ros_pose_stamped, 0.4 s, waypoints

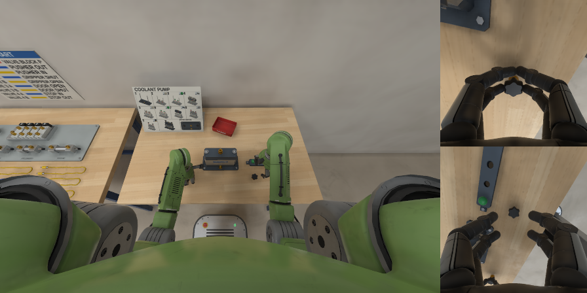R 381 -220 146, 1 0 -100, -94 -35 0, 48, tips 18 -32 146, 18 32 147, -18 32 147, -18 -32 147. L 367 171 44, 0 0 -100, -98 -18 0, 0, tips 18 10 142, 18 -3 139, -18 -22 145, -18 23 146. Base. Head 0 60. Camera 98 0 858, 50 0 -87, 0 -100 0
right_pose: {position: {x: 0.3809, y: -0.2205, z: 0.1464}, orientation: {x: -0.820, y: 0.572, z: -0.003, w: 0.001}}
right_gripper: {position: 0.0480}
right_thumb: {thumb_x: 0.0184, thumb_y: -0.0321, thumb_z: 0.1465}
right_index: {index_x: 0.0184, index_y: 0.0319, index_z: 0.1467}
right_middle: {middle_x: -0.0184, middle_y: 0.0319, middle_z: 0.1467}
right_ring: {ring_x: -0.0184, ring_y: -0.0320, ring_z: 0.1466}
left_pose: {position: {x: 0.3666, y: 0.1707, z: 0.0445}, orientation: {x: -0.768, y: 0.641, z: 0.001, w: 0.002}}
left_gripper: {position: 0.0000}
left_thumb: {thumb_x: 0.0184, thumb_y: 0.0098, thumb_z: 0.1415}
left_index: {index_x: 0.0184, index_y: -0.0031, index_z: 0.1394}
left_middle: {middle_x: -0.0184, middle_y: -0.0224, middle_z: 0.1454}
left_ring: {ring_x: -0.0184, ring_y: 0.0231, ring_z: 0.1457}
base: {forward: 0.0000, left: 0.0000, turn_left: 0.000}
head: {pan: -0.001, tilt: 1.046}

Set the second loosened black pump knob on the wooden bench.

right_pose: {position: {x: 0.3808, y: -0.2206, z: 0.1462}, orientation: {x: -0.821, y: 0.572, z: -0.003, w: 0.000}}
right_thumb: {thumb_x: 0.0184, thumb_y: -0.0325, thumb_z: 0.1470}
right_index: {index_x: 0.0184, index_y: 0.0319, index_z: 0.1471}
right_middle: {middle_x: -0.0184, middle_y: 0.0317, middle_z: 0.1467}
right_ring: {ring_x: -0.0184, ring_y: -0.0319, ring_z: 0.1467}
left_pose: {position: {x: 0.3674, y: 0.1708, z: 0.0380}, orientation: {x: -0.768, y: 0.641, z: 0.001, w: 0.002}}
left_thumb: {thumb_x: 0.0184, thumb_y: 0.0100, thumb_z: 0.1405}
left_index: {index_x: 0.0184, index_y: -0.0024, index_z: 0.1391}
left_middle: {middle_x: -0.0184, middle_y: -0.0004, middle_z: 0.1375}
left_ring: {ring_x: -0.0184, ring_y: 0.0001, ring_z: 0.1377}
head: {pan: 0.000, tilt: 1.044}
